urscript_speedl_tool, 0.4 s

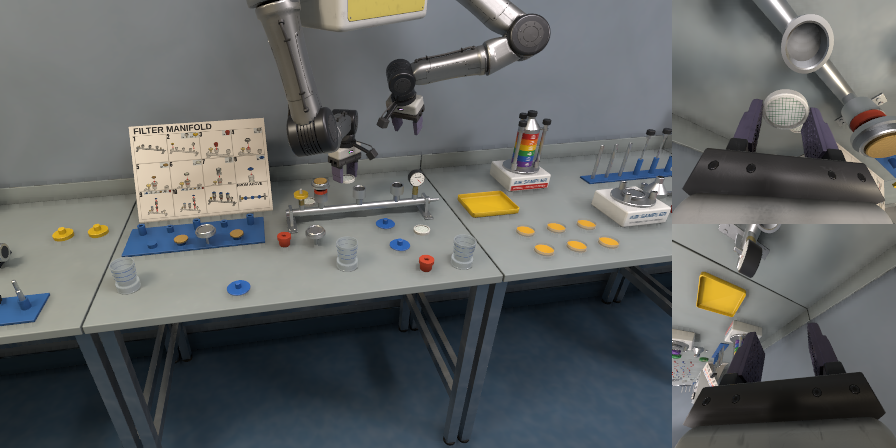R 209 453 1293, 23 91 35, -83 0 55, 53. L 20 608 1288, 1 100 0, -73 1 -68, 49. Base. Camera 732, -1 52 85, 100 1 0

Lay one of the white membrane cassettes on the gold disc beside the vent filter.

speedl(in_tool([0.000, 0.000, 0.000, 0.00, 0.00, 0.00]), a=5) # right
rq_move(110) # right
speedl(in_tool([-0.020, 0.071, -0.079, 0.00, 0.00, 0.00]), a=5) # left
rq_move(136) # left
set_base([0.000, 0.000, 0.000])
